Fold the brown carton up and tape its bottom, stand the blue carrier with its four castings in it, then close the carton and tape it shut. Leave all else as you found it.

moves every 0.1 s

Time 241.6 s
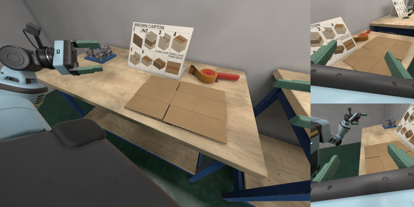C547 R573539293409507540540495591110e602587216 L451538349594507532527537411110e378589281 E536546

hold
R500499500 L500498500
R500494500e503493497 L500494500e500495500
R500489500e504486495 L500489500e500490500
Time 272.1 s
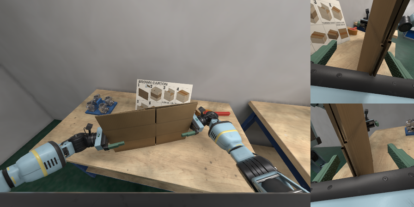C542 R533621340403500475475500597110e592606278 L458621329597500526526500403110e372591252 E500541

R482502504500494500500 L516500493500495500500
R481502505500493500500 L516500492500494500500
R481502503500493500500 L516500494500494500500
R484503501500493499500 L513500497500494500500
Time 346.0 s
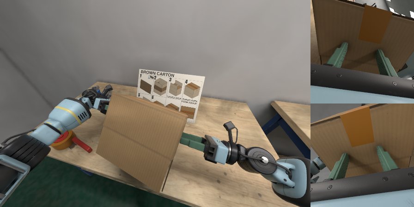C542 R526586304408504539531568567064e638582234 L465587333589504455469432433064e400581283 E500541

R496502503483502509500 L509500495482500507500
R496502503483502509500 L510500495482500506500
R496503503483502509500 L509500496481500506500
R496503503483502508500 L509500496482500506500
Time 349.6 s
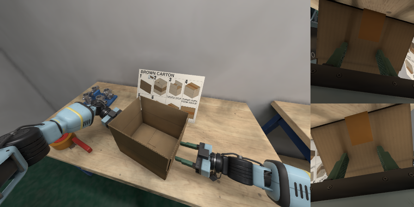C542 R528618306415528544454500411065e637577243 L464617334586527457545500589066e403576287 E500541

L511502499500498500500
hold
hold
R496497494 L503501503
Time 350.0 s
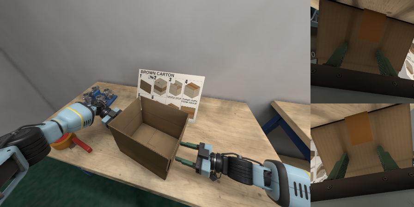C542 R528618306415528544454500411065e637577243 L464617334586527456545501589065e403576287 E500541

R504496491501496501500 L496499506
R508496493508495500500 L491498508504500502500
R509496494515494499500 L489496507507503503500
R510495494518494499500 L490495506508505504500
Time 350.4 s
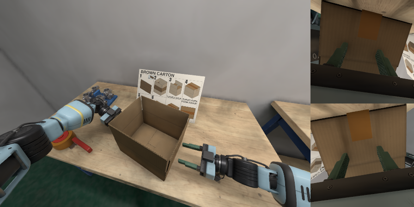C542 R531616303412523542460511409064e639575240 L461616336584531456547497588064e404574288 E500541

R510493494519495500500 L490494505508506504500
R510492494518495500500 L490492506508506504500
R510491494518495499500 L490492505507506504500
R508490495519495499500 L491491505507507504500
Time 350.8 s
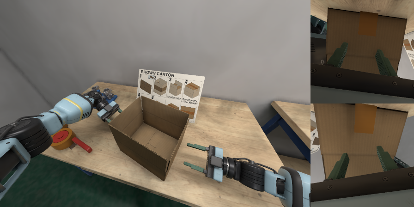C542 R535612300409513540467537413064e641574234 L457613338578541453555490583064e406569291 E500541

R507490496518495499500 L493490505508507504500
R507489497517494499500 L494488504509506504500
R506487497518494498500 L494487502509505504500
R504485498518494497500 L494485502508505504500
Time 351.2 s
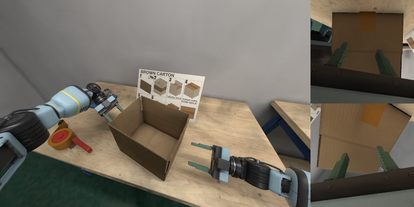C542 R538607298406505534476560424064e642573232 L454608340571552452563483576064e405563292 E500541

R504483498517493496500 L495483502508505504500
R504482498517493496500 L496481503509505504500
R503481498517493497500 L497481502509505504500
R503481499517494497500 L497481501509505504500
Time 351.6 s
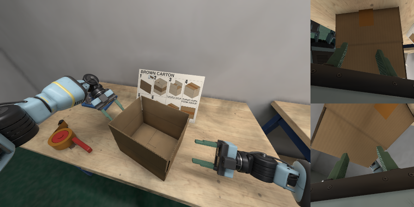C542 R540599297403503525487579440064e643569232 L452600341564562454570478568064e401557291 E500541

R503481500518494496500 L497481501509505504500
R502482499517494495500 L498481501509505504500
R502482498517494494500 L498481501510505504500
R501482498517494494500 L497481501510505504500
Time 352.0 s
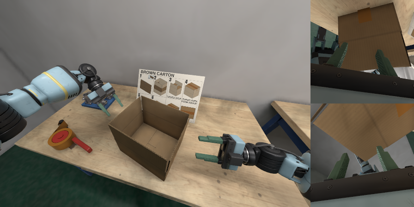C542 R541591297402505517499593463064e644564232 L451592341556572460577473559064e397550290 E500541

R501482498516494494500 L498481500509505504500
R501482498516494493500 L498482499509505505500
R501482498517494493500 L498482499510505505500
R500483498517494493500 L498482499510505504500
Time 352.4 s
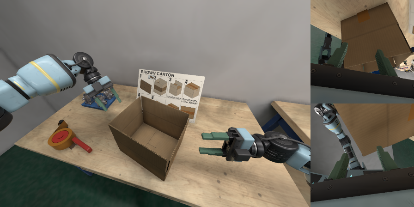C542 R541583296401512511511599488064e645560233 L450584341548582467583471548064e395543289 E500541

R499484498516494493500 L499483498510505504500
R498485498516495492500 L499484497511504505500
R497486498516495491500 L500484496511504505500
R497486497515496490500 L500485496510505505500
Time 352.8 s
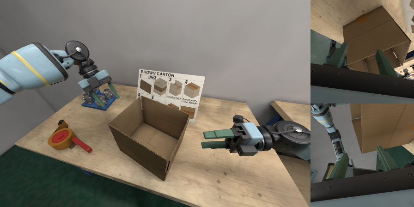C542 R541576295403523507524596513064e645557234 L450577340540589478588470538064e391538286 E500541

R497486497515496490500 L500486496510505505500e493484492
R497487498516495491500 L500486496511504505500e493486493
R497487499516495491500 L500486497511504505500e493490493
R499486501515497490500 L499489499511504506500e495490494
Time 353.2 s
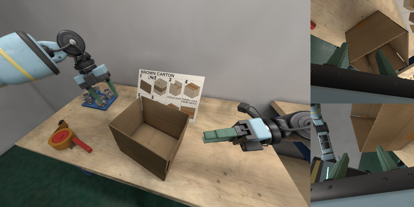C542 R539570294407535507536586537064e645555236 L450571338531595490592472527064e388533283 E500541

R503484506515498488500 L497487502512504506500e496489495
R509483515515498488500 L494487505512504505500
R514484523514498488500 L490491508511504506500
R518482530514499488500e496495515 L488487512512504506500
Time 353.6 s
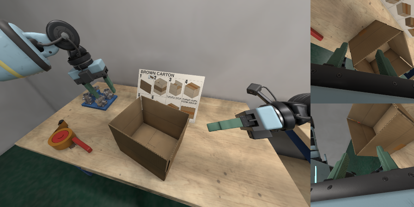C542 R543563300414549514548568556064e644553240 L447565340522597506596477516064e386529281 E500541

R520485533514499487500 L486491513512504506500
R520488533514499487500 L485494513512504506500
R518491531514500487500 L486497512512504506500
R517494529514501487500 L488498511513503506500
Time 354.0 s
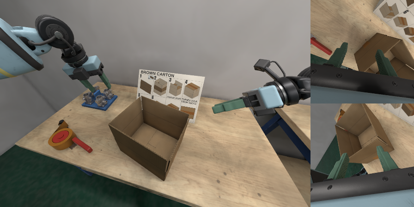C542 R552557314425561525559544568064e642552247 L441563346514596523598484507064e384527278 E500541

R517496528513502487500 L488500510514503507500
R517497528513503486500 L488502510514503507500
R518497528513503486500 L487504511513503507500
R517498528513503486500 L487507511513503507500
